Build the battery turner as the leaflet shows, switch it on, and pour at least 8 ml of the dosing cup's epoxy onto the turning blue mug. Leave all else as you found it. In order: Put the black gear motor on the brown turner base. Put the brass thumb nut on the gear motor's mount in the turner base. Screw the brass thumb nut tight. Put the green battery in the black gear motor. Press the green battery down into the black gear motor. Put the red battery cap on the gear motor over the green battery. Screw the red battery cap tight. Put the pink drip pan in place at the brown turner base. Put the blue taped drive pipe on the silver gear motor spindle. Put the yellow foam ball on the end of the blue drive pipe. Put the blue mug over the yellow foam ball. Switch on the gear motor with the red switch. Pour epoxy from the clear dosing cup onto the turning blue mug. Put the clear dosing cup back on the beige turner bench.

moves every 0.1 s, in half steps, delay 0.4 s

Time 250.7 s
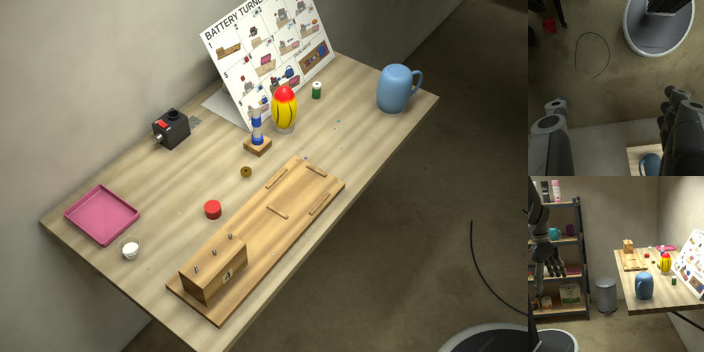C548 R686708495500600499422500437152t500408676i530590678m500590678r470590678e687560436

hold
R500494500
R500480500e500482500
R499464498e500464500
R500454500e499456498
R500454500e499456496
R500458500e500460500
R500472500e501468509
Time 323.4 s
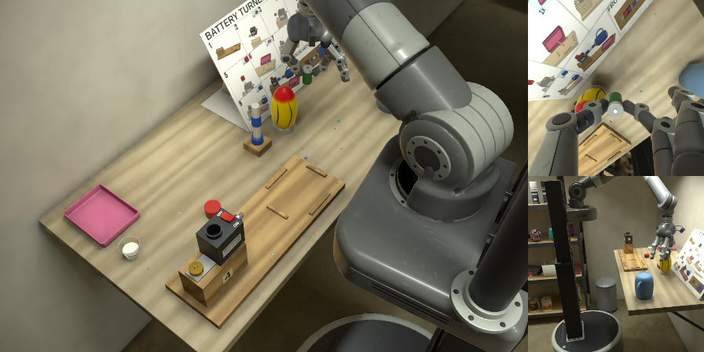C548 R522708531500600502600500503020t500476675i530595676m500520678r470595676e507580452

R465444422497488500500
R462462414499486498500
R462480407499486498500
R461494403497488500500
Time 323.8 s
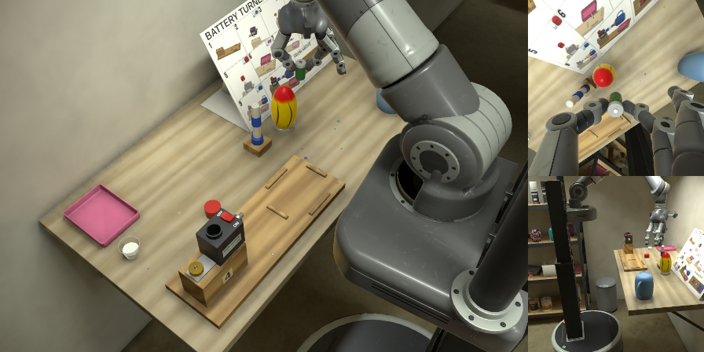C548 R516691515499600502599500513020t500476675i530595677m500520678r470595676e506562436

R461498403497488500500
R460500401499486498500
R459500399499486498500
R456500399497488500500
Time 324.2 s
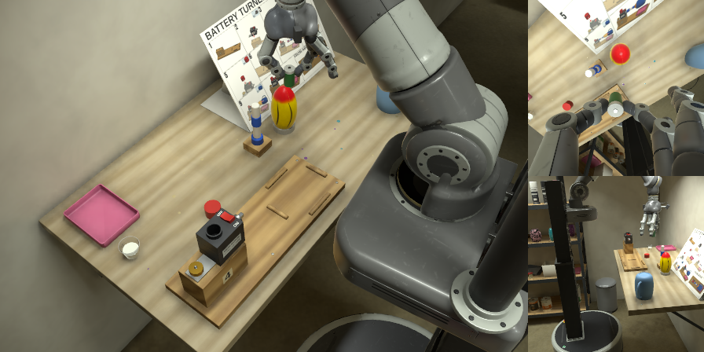C548 R508683496499600502597500523020t500476675i530595677m500520678r470595676e507550419

R456500402497488500500
R457502403500486500500
R457502403500486500500
R459504402497488500500
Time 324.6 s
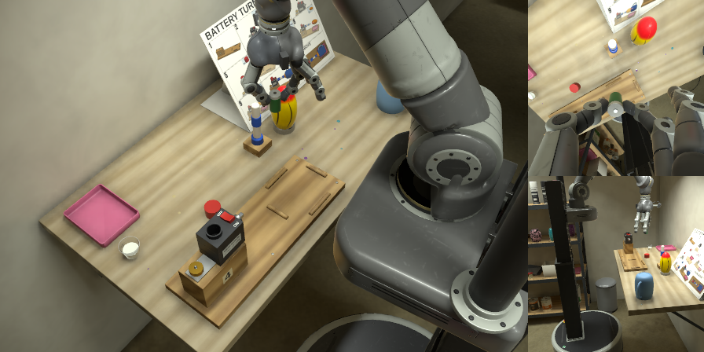C548 R499682474500600502595499533020t500476675i530595677m500520678r470595676e509543404

R459506402497488500500
R460510401500486500500
R460510401500486500500
R460512401498488501500
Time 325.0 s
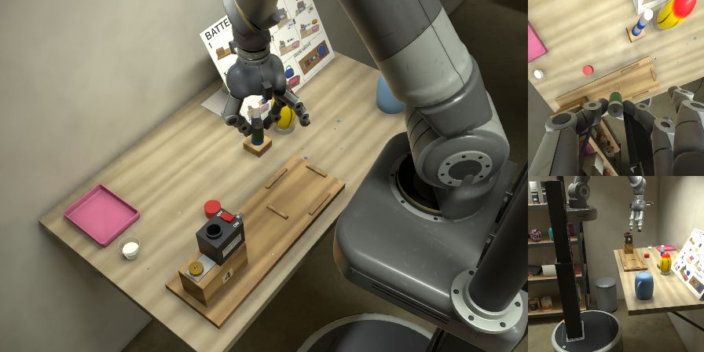C548 R489683452500600502591499542020t500476675i530595677m500520678r470595676e512539391

R459516402498488501500
R461516405498486501500
R465516412500488500500
R475518432500492500500
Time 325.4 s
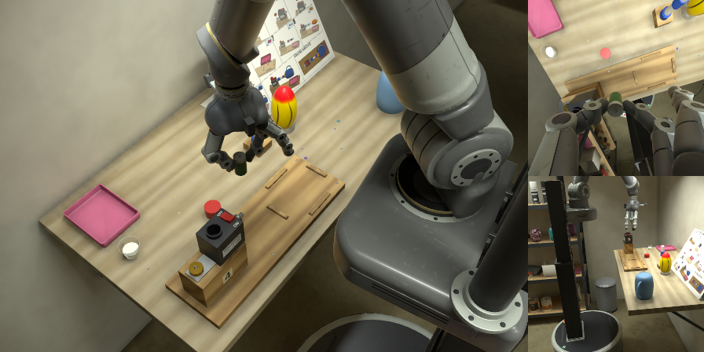C548 R480685430500600502586499551020t500476675i530595677m500520678r470595676e514538380

R481518455498494501500
R488516479
R495512496498498501500
hold
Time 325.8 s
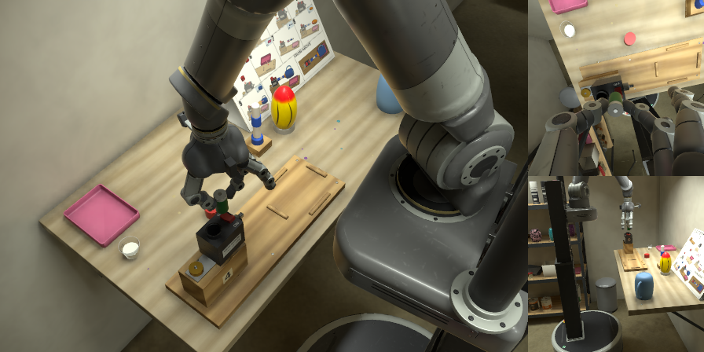C548 R472688409500600502581499559020t500476675i530595677m500520678r470595676e514539370

R500500500
hold
hold
R500500503
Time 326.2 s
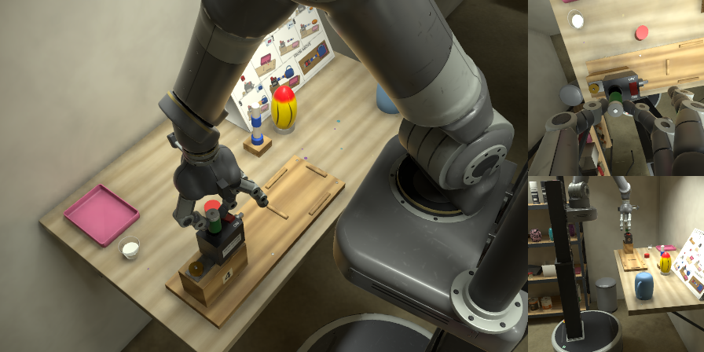C548 R469692403500600502579499561020t500476675i530595677m500520678r470595676e511541367

R498502504
R495506503499500498500
R495510503
R498518501
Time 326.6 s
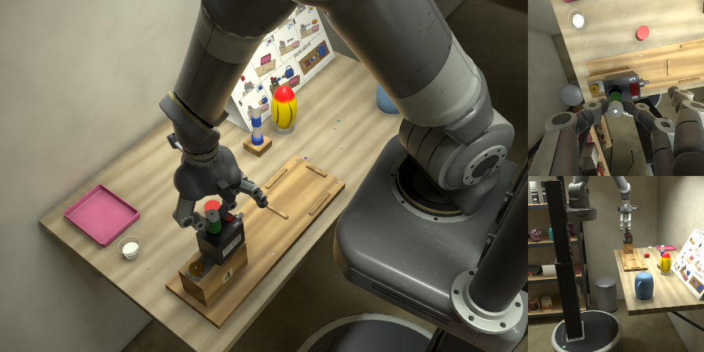C548 R469692403499600501579500561020t500476675i530595677m500520678r470595676e511541367

R500526500
R501526502
R500522500t500508497m500488496
R500516500t500503499m500496499
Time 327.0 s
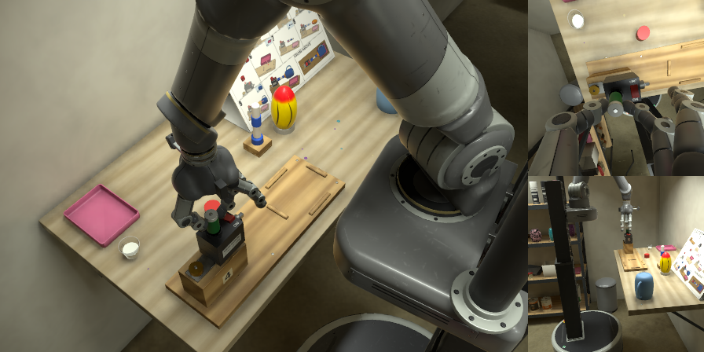C548 R468694404500600501579499561020t500476675i530595677m500520678r470595676e509542368

R500512500t500499500m500501500
Rt500498500m500502500
Rt500496500m500503500
R500490500t500495500m500504500
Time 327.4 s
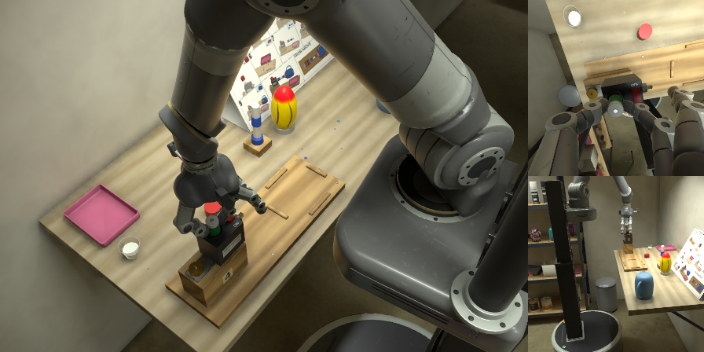C548 R468699404500600501579499561020t500476675i530595677m500520678r470595676e504545369

R502478499t500503500i500530480m500501500r500530481
R502470499t500511500
R502468499m500500501
R502476499t500501500i500509493m500497500r500508493
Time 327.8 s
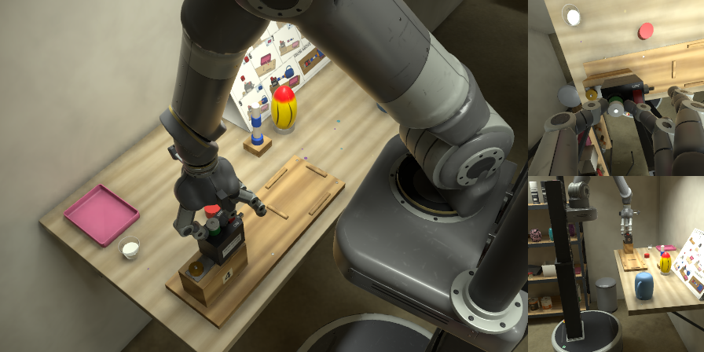C548 R468701404500600501579499561025t500474675i530595677m500523678r470595676e503546370

R500488500t500503498i500499501m500488497r500499501
R498494501t500507497i500493506m500480494r500493506
R498496501t500504500i500500499m500496500r500501499
Ri500503497m500500502
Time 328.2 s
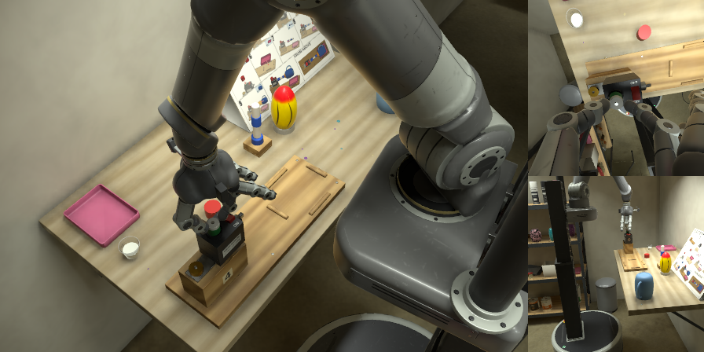C548 R468695404500600501579500561021t500480676i530622659m500524678r470622659e508543368

Rt500496502m500506503
Rt500502500i500500501m500495499r500499500
Rt500501501i500501499m500498501r500501499
Rt500503499i500499501m500496498r500500501
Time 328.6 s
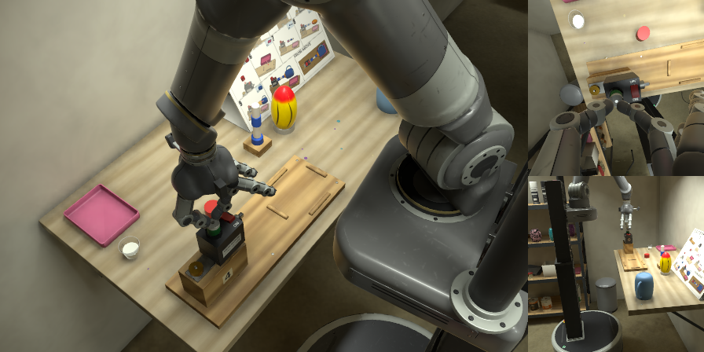C548 R468693404500600501579499561002t500485674i530620661m500510675r470620661e510542368

Rt500499501i500501499m500502501r500502498
R500504500t500500501m500501501
R499510498
R499518498
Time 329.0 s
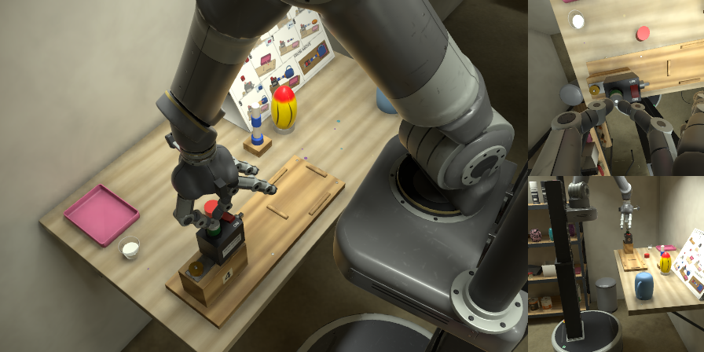C548 R468693404500600501579499561004t500484675i530624658m500512677r470623658e510542368

R499522498r500503497
R499520498498502501500r500503497
R499518498r500503497
Rm500501501r500503497
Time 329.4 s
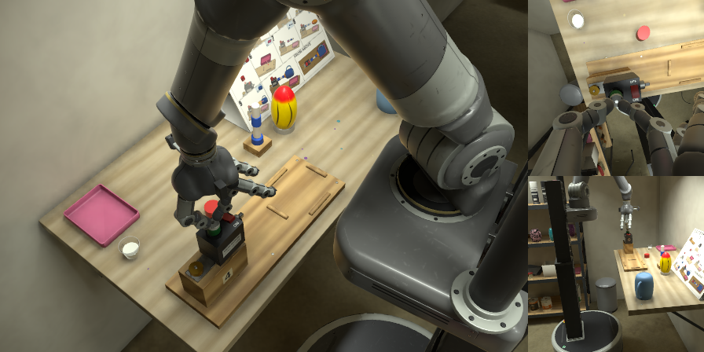C548 R468694404500600501579499561005t500484676i530624657m500513678r470620661e509542368

Rr500503497
Rt500500499m500502502r500503497
Rm500502503
Rr500505496
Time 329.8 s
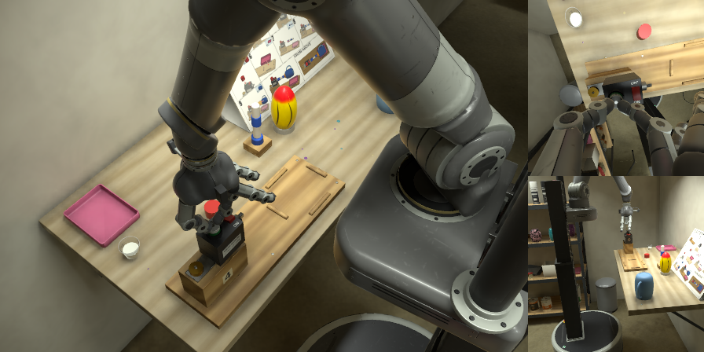C548 R468697404500600501580500560004t500485676i530624657m500512677r470618663e506544369

R498498497m500503503r500506495
R496484498
R499472498m500503502r500505496
R503466500m500499500r500505496
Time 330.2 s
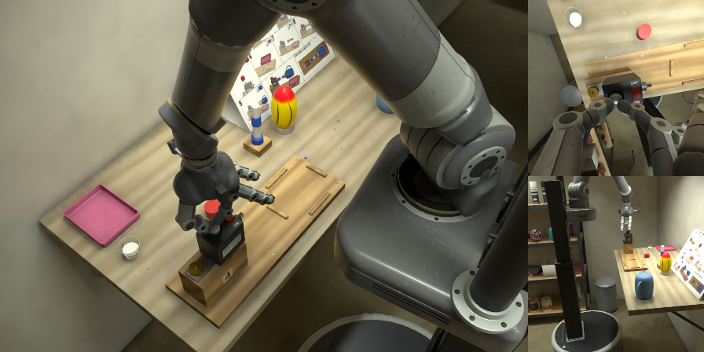C548 R468697404500600501580499560004t500485676i530624657m500512676r470615665e506544369

R501480502m500499499
R500494500r500504496
Rm500499499
R500500500r500502498
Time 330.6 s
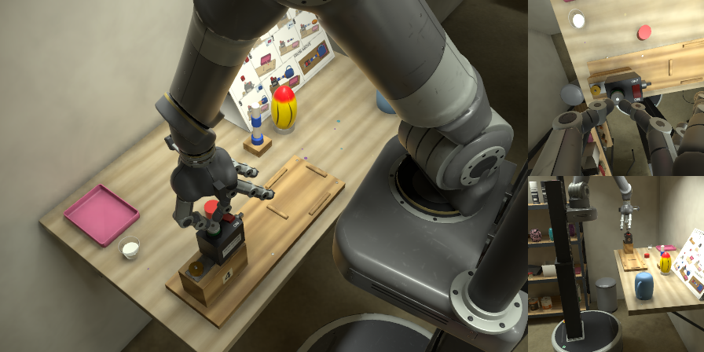C548 R467692403500600500580500560007t500485675i530625657m500515679r470619662e509542368

R500500503t500495501m500504500
R498500511500496500500t500487501m500513500
R496500525500494500500t500479500m500521500
R493500549500490500500t500477500m500523500
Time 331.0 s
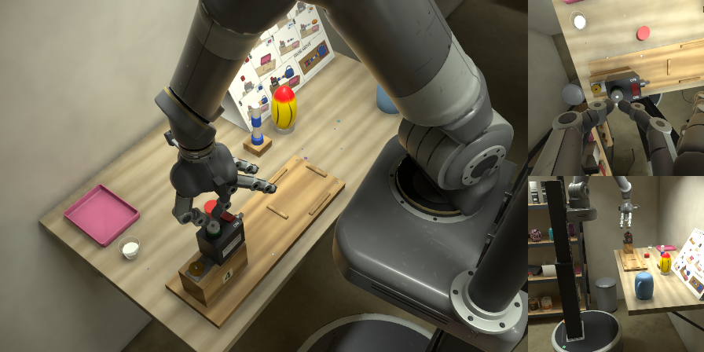C548 R467691403500600500580500560005t500485675i530625657m500513678r470624658e511541368

R490502570500484500500
R489502586500482500500
R486504592500480500500
R487514590500478500500
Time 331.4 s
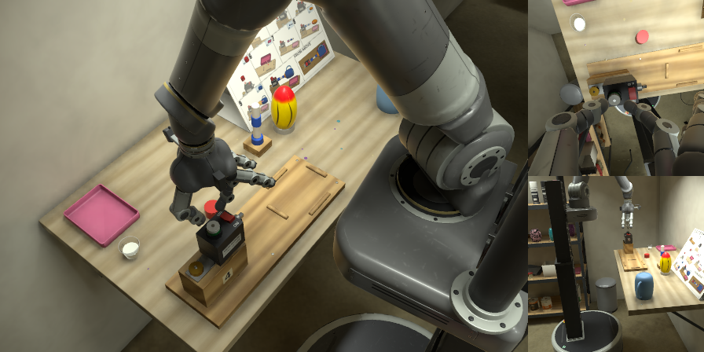C548 R467691407500600500578500563033t500471676i530624657m500527678r470625657e510541369

R489530578500478500500
R487554562500480500500
R487574548501480502500
R490586541501478502500
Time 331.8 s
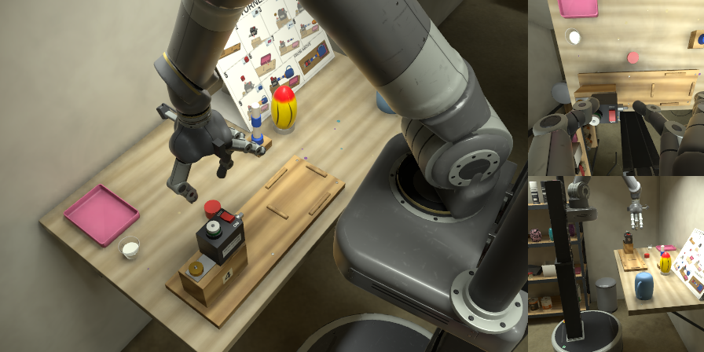C548 R464692426500600500567500574058t500459676i530625657m500540678r470625657e505544380

R495590538501480502500
R495590535501480502500
R495586531501482502500
R495572521500486503500
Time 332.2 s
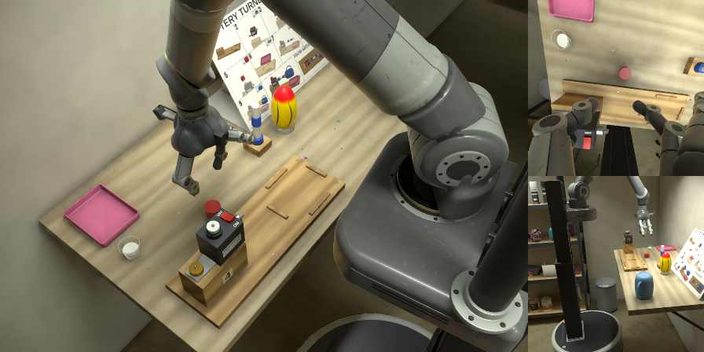C548 R462705439501600500554500584058t500458676i530625657m500540678r470625657e494553393

R499556513500490503500
R500534507
R501518502
R499506498501500502500
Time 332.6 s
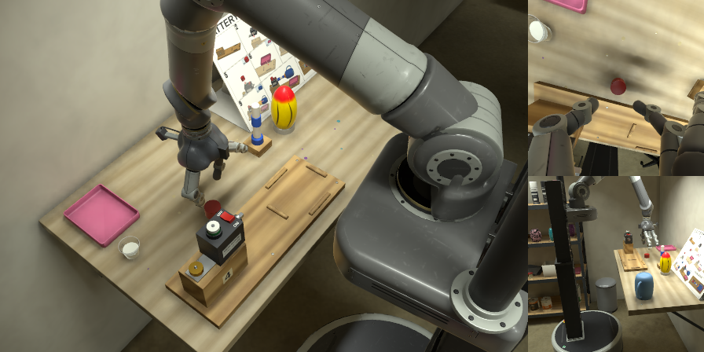C548 R461724446501600500541500591058t500458676i530625657m500540678r470625657e485567407

hold
hold
hold
R502508499
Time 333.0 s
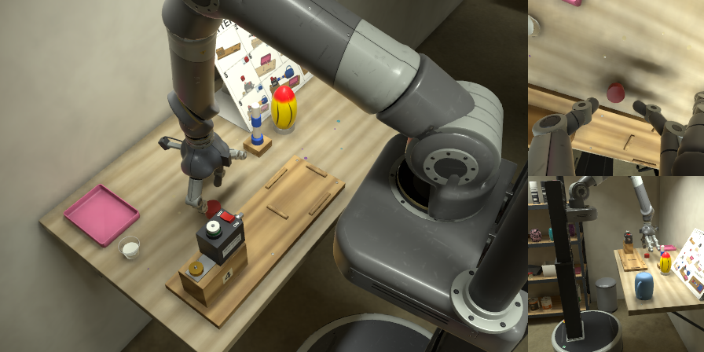C548 R461731448500600499538500593058t500458676i530625657m500540678r470625657e483573413

R502516499502500499500
R502528499
R502538496
R503544498
R503544500501498502500t500505500m500495500
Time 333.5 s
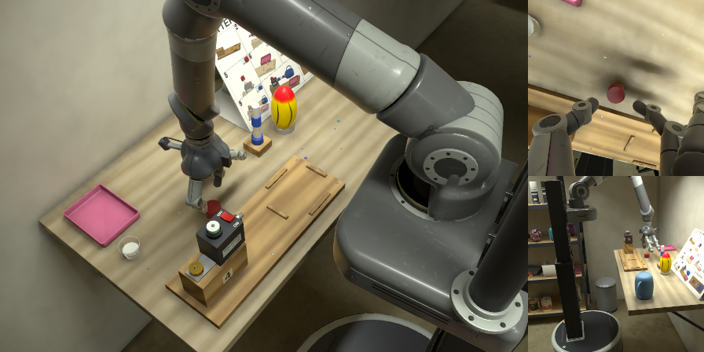C548 R461732448500600500538500593058t500458676i530625657m500540678r470625657e483573414

R500532500t500512500m500488500
R499518498t500512500m500488500
R502508499t500513500m500488500
R502502499t500504499i500499501m500495499r500499501
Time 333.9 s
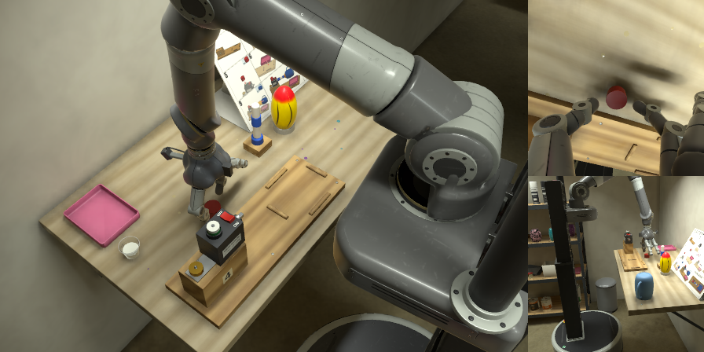C548 R461740447500600500538499593058t500458676i530625657m500540678r470625657e481580416

Rt500506498i500494505m500489497r500494505
Rt500510496i500493506m500483494r500493506
Rt500511497i500492506m500482494r500492506
R500498500t500512497i500492506m500481494r500492506
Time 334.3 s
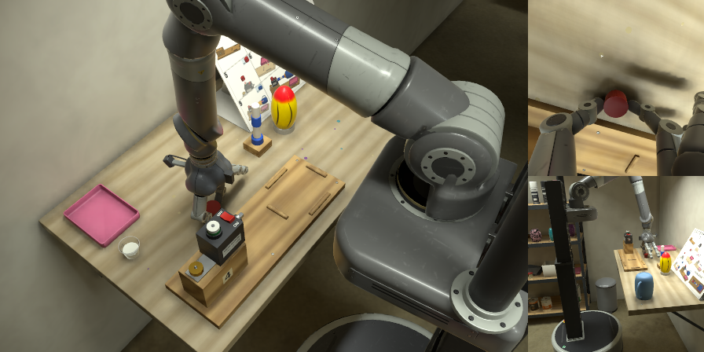C548 R461745447500600501537499593037t500469676i530625657m500529679r470625657e480583418

R502484499i500492506r500492506
R502470499i500492505r500492505
R500466500i500492505r500492505
R500470500i500492505r500492505
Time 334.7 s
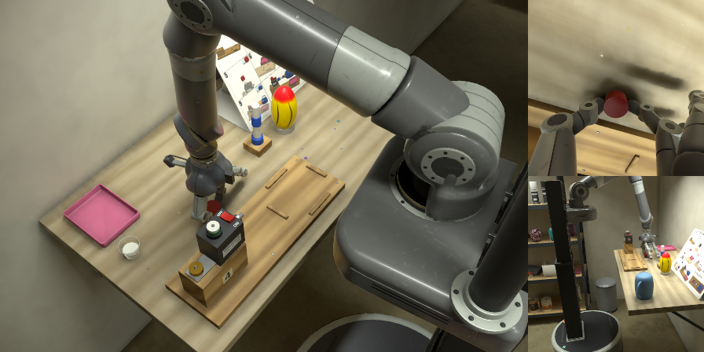C548 R461745447500600501537499593034t500470676i530618662m500528678r470618662e480583419

R500482500i500492505r500492505
Ri500492505r500492505
Ri500492504r500492504
hold
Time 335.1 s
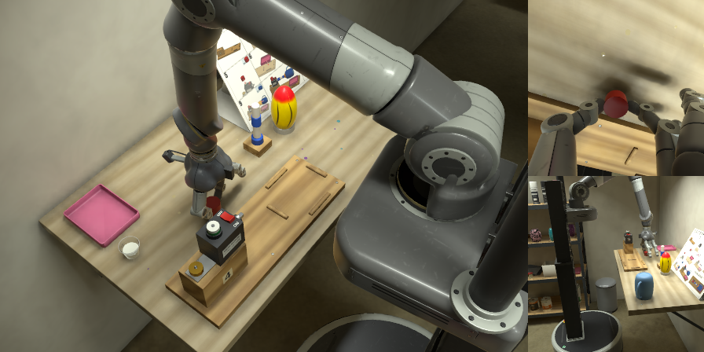C548 R461739447499600501537499593034t500470676i530608669m500528678r470608669e481579417

R500498500
R499486496500496500500i500497501r500497501
R501470492500490500500
R502442486500480500500
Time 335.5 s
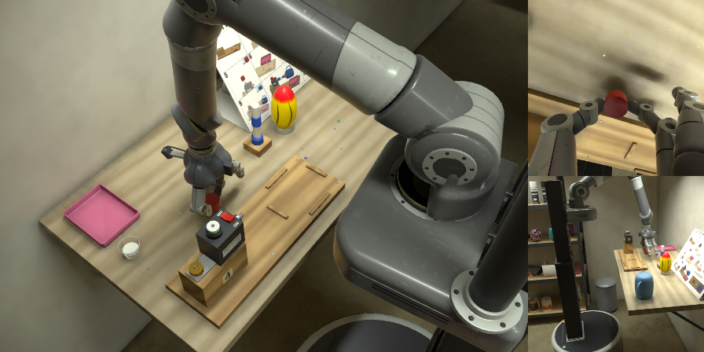C548 R461737447500600501537499593034t500470676i530599674m500528678r470599674e482577415

R505420482499472498500
R503404481499468498500
R504398478499466498500
R504396475499464498500
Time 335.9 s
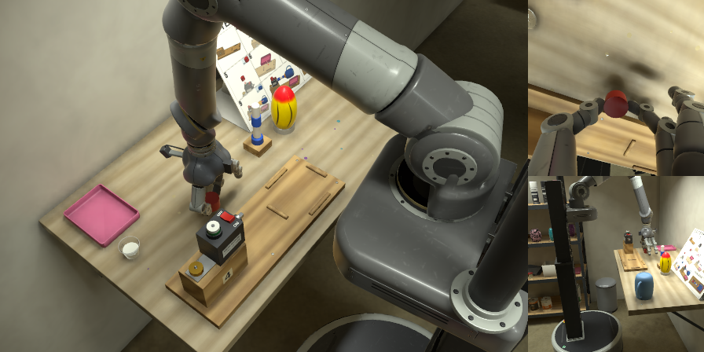C548 R461734446499600501533499594034t500470676i530595676m500528678r470595676e483574414

R508394473499462498500
R508394473500464497500
R507400468500464497500
R508420455499464498500
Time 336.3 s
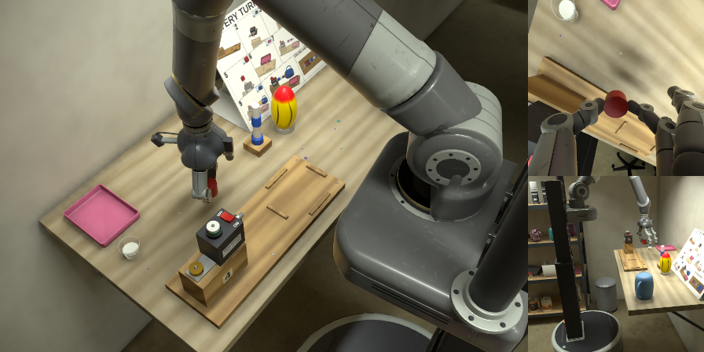C548 R462714442499600501511499599034t500470676i530594676m500528678r470594676e492558406

R511442439499464498500
R511470422499464498500
R510496410499464498500
R510516410499466498500
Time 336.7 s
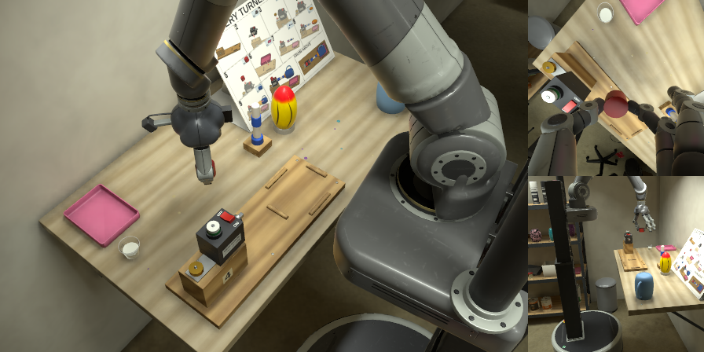C548 R464691435499600501482499598034t500470676i530594676m500528678r470594676e507543396

R512526416499470498500
R510532434499476498500
R507534454499484498500
R501528477499492498500
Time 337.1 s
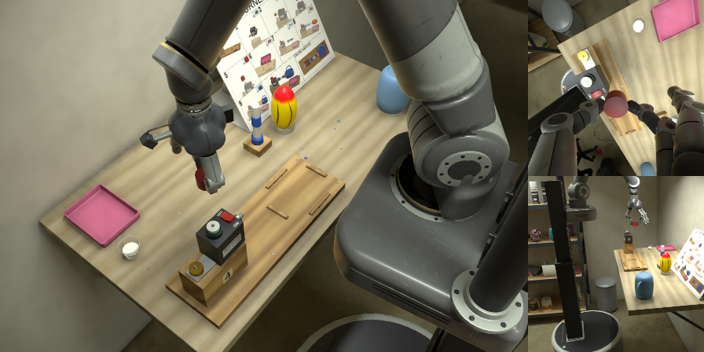C548 R466684419499600501456499590034t500470676i530594676m500528678r470594676e517536389

R500516493
R500506500498500501500
hold
hold
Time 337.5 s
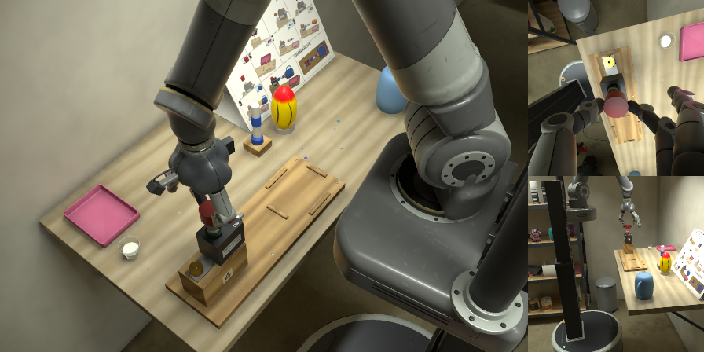C548 R469690404500600501440500580034t500470676i530594676m500528678r470594676e515537385

R500500500
hold
R501500502501498502500t500511497m500483495
R502500503
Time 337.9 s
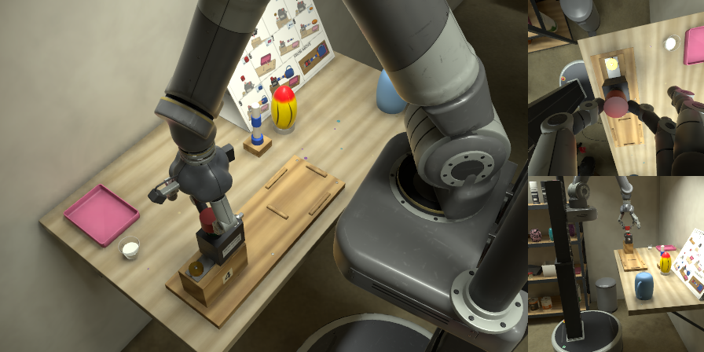C548 R469693403500600500439500579034t500470676i530594676m500528678r470594676e513538385

R502504503500498500500t500510497m500484495
R502508503500498500500
R501514502
R500518500
R500520500
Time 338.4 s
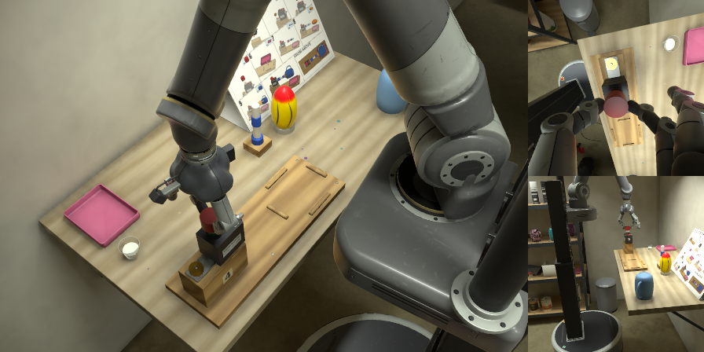C548 R469693403499600500439499579034t500470676i530594676m500528678r470594676e513538385

R500518500
R500512500
R498506501500506500500
R500504500500544500500
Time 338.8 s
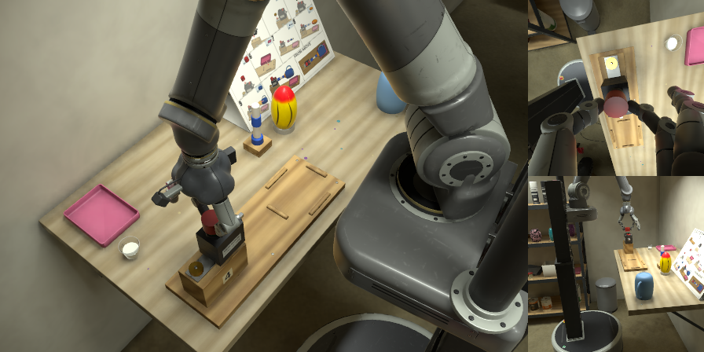C548 R469696404499600500438499578034t500470676i530594676m500528678r470594676e511539386

R500502500500586500500e490506465
R500500500501602502500e491506455
R498498501501606502500
R498498501500606500500
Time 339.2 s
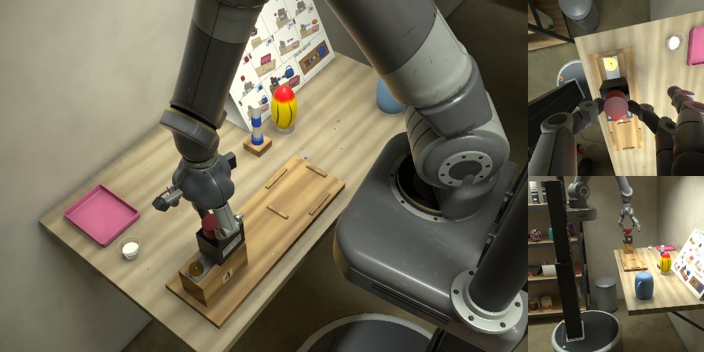C548 R469699404500600500439500580034t500470676i530594676m500528678r470594676e508541387

R500498503500606500500
R498498501501604502500
R498498501501604502500
R498498504500604500500
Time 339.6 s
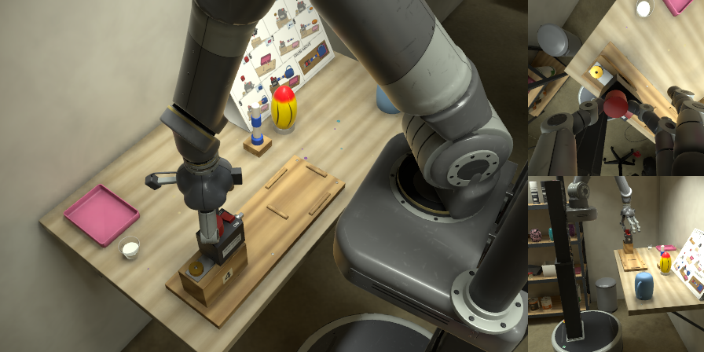C548 R469699404500600501507499600034t500470676i530594676m500527678r470594676e506543379

R498496504500604500500
R499496506500606500500
R499496506500598500500
R499496506500560500500
